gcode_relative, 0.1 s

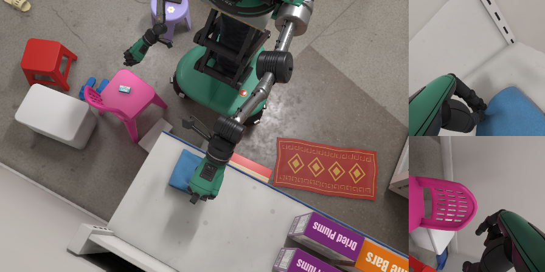R 309 -399 578, 21 -76 -61, 96 26 -1, 34, tips 15 13 125, 15 80 126, 7 43 74, -10 40 66, -21 39 60. L 790 225 1161, 28 1 -96, -96 -2 -28, 0, tips 14 -38 125, 24 -49 125, 7 -53 126, -10 -43 56, -22 -41 51. Camera 909 293 2189, -25 -11 -96, -47 88 2

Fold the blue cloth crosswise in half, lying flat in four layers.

T1 G91 G1 X0.0 Y0.0 Z0.0 A0.0 B0.0 C0.0 S33.9
